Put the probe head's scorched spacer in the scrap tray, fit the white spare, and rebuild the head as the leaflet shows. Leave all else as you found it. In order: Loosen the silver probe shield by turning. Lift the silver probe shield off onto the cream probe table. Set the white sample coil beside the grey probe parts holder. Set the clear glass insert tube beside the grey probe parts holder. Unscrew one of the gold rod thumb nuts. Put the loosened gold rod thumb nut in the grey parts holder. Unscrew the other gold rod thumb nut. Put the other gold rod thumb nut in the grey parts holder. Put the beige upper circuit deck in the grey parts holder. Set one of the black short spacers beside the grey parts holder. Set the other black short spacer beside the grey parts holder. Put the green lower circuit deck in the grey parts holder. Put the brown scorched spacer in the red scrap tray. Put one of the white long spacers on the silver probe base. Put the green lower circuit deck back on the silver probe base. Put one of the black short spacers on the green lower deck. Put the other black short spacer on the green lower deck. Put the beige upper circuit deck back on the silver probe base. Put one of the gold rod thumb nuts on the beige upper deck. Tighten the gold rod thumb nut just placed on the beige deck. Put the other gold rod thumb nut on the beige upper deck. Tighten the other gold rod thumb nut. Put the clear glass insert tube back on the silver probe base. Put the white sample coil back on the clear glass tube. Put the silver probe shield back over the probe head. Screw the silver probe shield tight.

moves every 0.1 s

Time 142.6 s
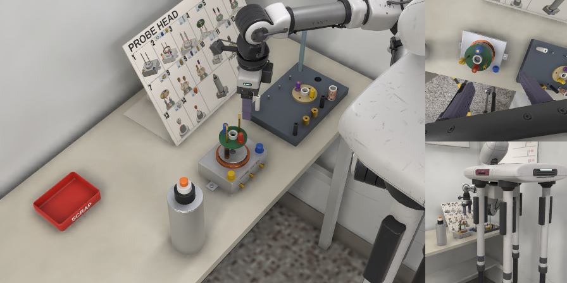C549 R516767507500600500521500598080e603719528

R476513480500497500500
R487518488500498501500
R495521495
R498520499
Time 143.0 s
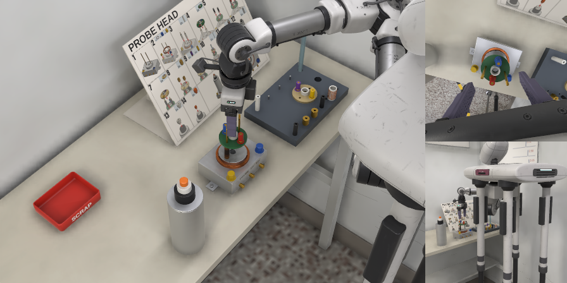C549 R509773502500600500517500598080e594720531

R500512500
hold
hold
R499506500
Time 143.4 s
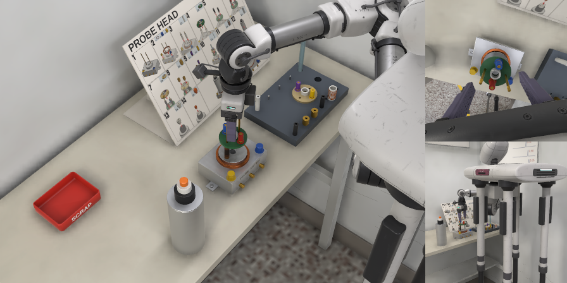C549 R509777501500600500518500598080e594722531

R499513500
R499519499
R499520499
R499517499
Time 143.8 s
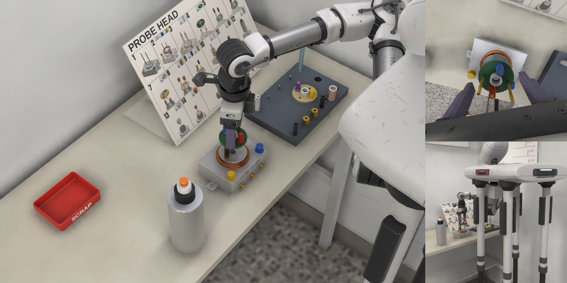C549 R508783501500600500517500598080e594725532

R500512500
R500507501
R500503501
R499501500
